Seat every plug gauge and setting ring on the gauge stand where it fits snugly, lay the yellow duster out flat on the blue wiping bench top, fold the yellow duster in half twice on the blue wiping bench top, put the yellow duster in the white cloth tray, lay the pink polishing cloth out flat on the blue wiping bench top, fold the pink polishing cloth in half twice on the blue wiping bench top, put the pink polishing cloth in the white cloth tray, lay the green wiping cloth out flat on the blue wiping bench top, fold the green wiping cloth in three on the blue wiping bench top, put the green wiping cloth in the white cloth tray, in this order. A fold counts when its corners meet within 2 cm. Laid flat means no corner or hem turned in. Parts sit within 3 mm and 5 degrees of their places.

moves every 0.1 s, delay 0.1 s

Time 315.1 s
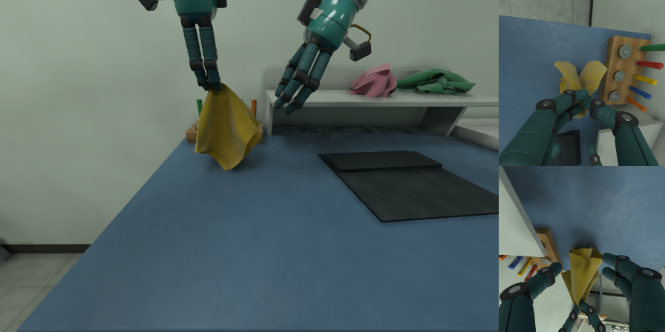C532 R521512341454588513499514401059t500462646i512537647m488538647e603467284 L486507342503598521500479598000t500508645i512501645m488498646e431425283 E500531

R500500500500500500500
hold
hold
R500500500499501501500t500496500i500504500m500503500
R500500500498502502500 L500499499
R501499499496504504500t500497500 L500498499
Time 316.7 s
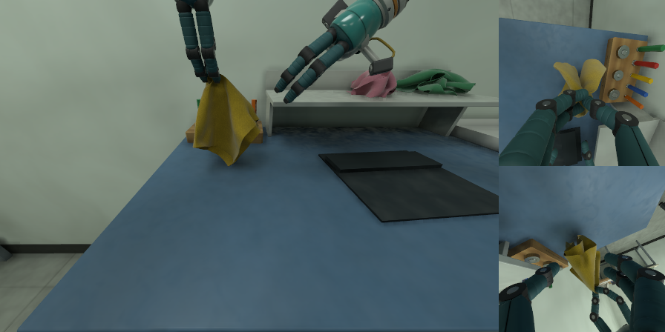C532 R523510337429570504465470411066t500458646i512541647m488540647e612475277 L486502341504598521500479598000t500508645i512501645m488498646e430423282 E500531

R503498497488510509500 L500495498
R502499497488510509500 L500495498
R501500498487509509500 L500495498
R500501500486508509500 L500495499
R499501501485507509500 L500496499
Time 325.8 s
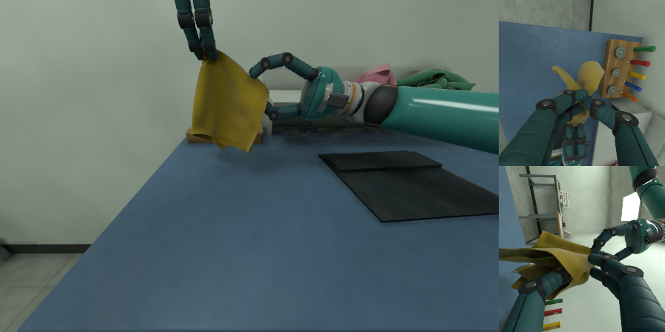C532 R507507336401485500515401500016t500484646i512516647m488518647e600511270 L486494337503598521500479598000t500508645i512501645m488498646e429418278 E500531

Rt500506500i500494500m500494500
Rt500506500i500494500m500494500
Rt500506500i500494500m500494500
Rt500506500i500494500m500494500
Rt500506499i500493499m500494499
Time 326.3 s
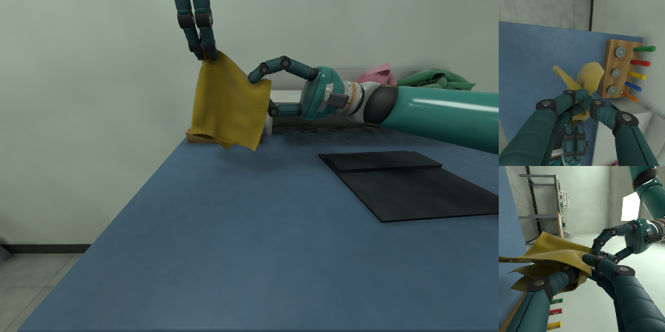C532 R507507336401485500515401500000t500493646i512508648m488510647e600511270 L486494337503598521500479598000t500508645i512501645m488498646e429418278 E500531

Rt500506499i500492499m500494499
Rt500503499m500493499
Ri500496498
Rm500492499
Rt500507497i500493497m500496498
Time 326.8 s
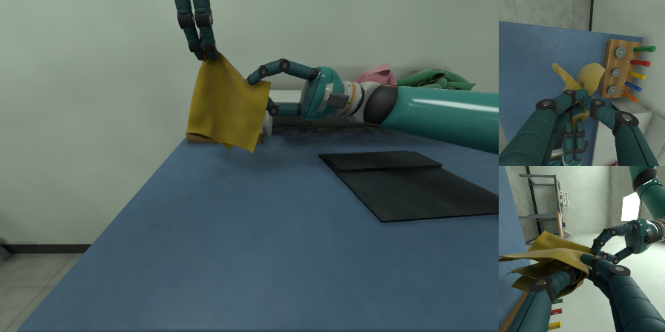C532 R507507336401485500515401500000t500492647i512506649m488507648e600511270 L486494337503598521500479598000t500508645i512501645m488498646e429418278 E500531

Rt500510495i500490496m500494496
R501500500t500513494i500488495m500492495
hold
hold
hold
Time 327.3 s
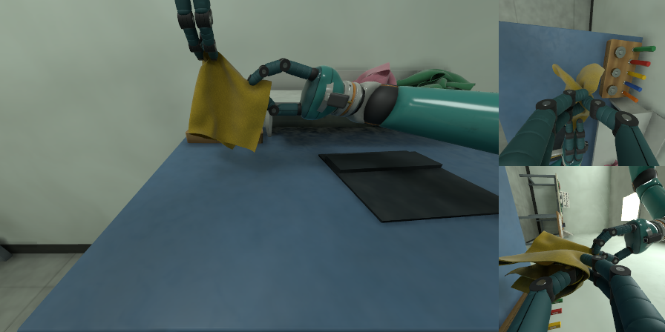C532 R508507336401485500515401500000t500493647i512505648m488507647e600511270 L486494337503598521500479598000t500508645i512501645m488498646e429418278 E500531

hold
hold
hold
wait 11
R502499500500500498500t500513494i500487495m500490496 L499501500t500480489i500513493m500515492
R504497500500500496500t500518491i500484493m500487494 L499503500t500482491i500512494m500514493
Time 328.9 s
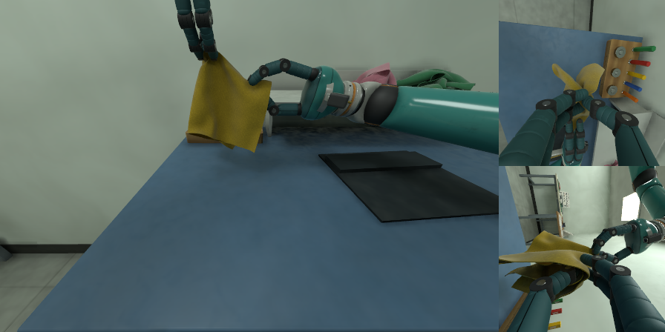C532 R508507336401485500515401500000t500493647i512505648m488507647e600511270 L486494337503598521500479598000t500508645i512501645m488498646e429418278 E500531

R505495500500500494500 L499506500t500483491i500511494m500513493
R505495500500500492500i500484492 L500507500t500484492m500512494
R505495500500500491500 L501507500t500485492i500510495
R504495500500500492500 L501507499
R503494501500500492500 L500508499t500486493i500509495m500511495
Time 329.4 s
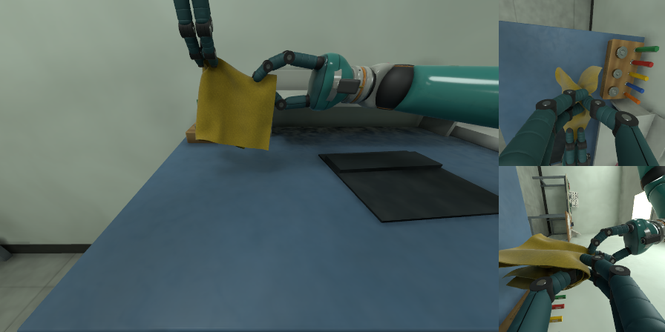C532 R510505336400498501502400500000t500494647i512505648m488506647e607503271 L486497337503598521500479598000t500509645i512501645m488498646e429419279 E500531

R503494501500500491500 L500508500
R502495500500500492500 L500507501
R501497500500500495500 L500505501
R501499500500500497500 L500502500
hold
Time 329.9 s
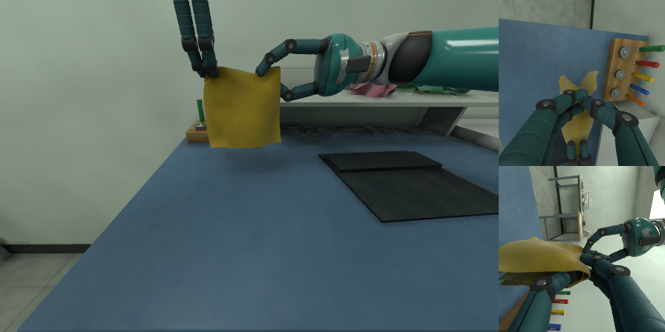C532 R511503336400510501490400500000t500494647i512505648m488506647e609496273 L486501337503598521500479598000t500509645i512501645m488497646e429420280 E500531

R500499500
hold
hold
hold
Li500509496
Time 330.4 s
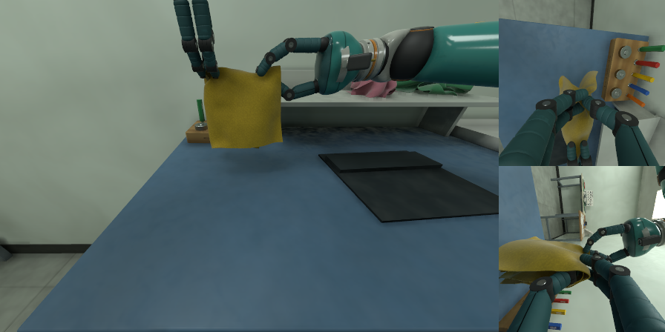C532 R511503336401511501489401500000t500494647i512505648m488506647e610496273 L486501337503598521500479598000t500509645i512501645m488497646e429420280 E500531

hold
hold
hold
Li500509495
R500501500500500502500 L500499500
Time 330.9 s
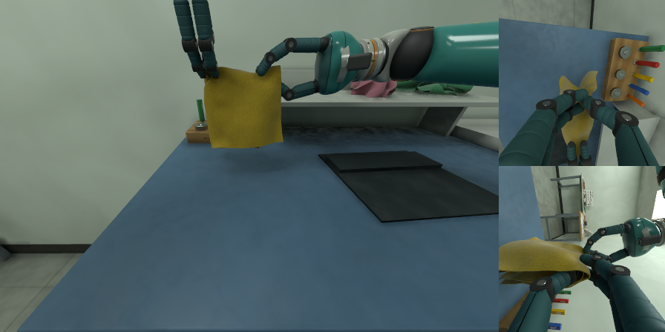C532 R511503336401511501489401500000t500494647i512505648m488506647e610496273 L486501337503598521500479598000t500509645i512501646m488497646e429420280 E500531

R499502500500500504500 L501497500
R498503500500500505500 L501494500
R497503500500500507500 L500491500
R497504501500500509500 L500489500
R496504500500500509500 L500490500
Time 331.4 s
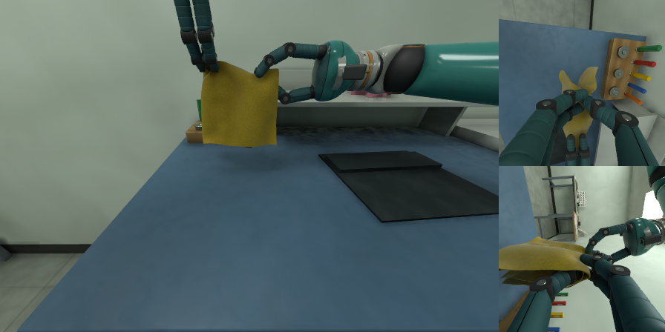C532 R510504337400502501498400500000t500494647i512505648m488506647e608500272 L486498337503598521500479598000t500509645i512501645m488497646e429420279 E500531

R496504500500500508500 L500490500
R496504500500500508500 L500490500
R496504500500500507500 L500491500
R496504500500500506500 L500492500
R497503500500500504500
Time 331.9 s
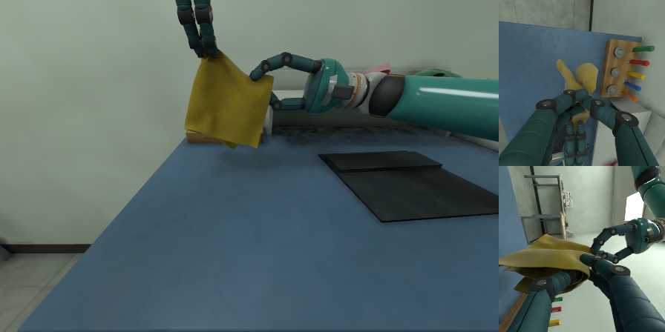C532 R508505337401486500514401500000t500494646i512505648m488507647e601510271 L487492337504598521500479598000t500509645i512501645m488497646e429418278 E500531

L499498500
R500500500 L499499500
hold
hold
hold
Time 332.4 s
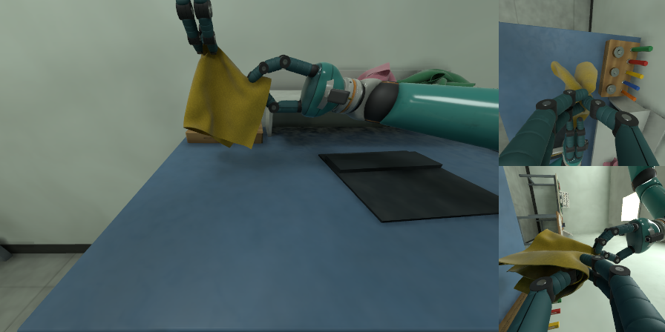C532 R508506337401485500515401500000t500494646i512505648m488507647e601510271 L487492337503598521500479598000t500509645i512501645m488497646e429418278 E500531

R500502501t500517491i500486493m500488494
R500503501t500502496i500500497m500501497
R500504500t500480500i500521500m500520500
R500504500t500470500i500529499m500525500
R499504500t500469500i500527500m500528500
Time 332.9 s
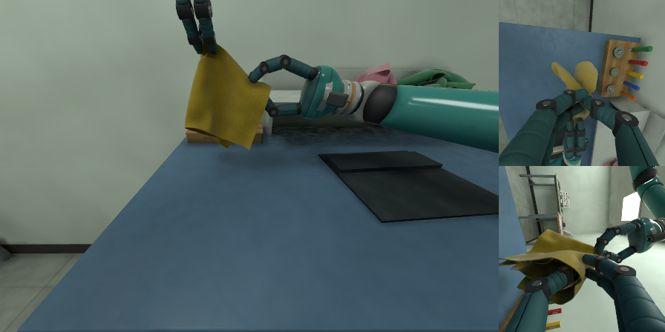C532 R507507337401485500515401500025t500478646i512520648m488521647e600511271 L486492337503598521500479598000t500509645i512501645m488497646e429417278 E500531

R498505500t500482499i500519499
R499506500i500509499m500509499
R499505500t500498500m500503500
R499504500
R499503500
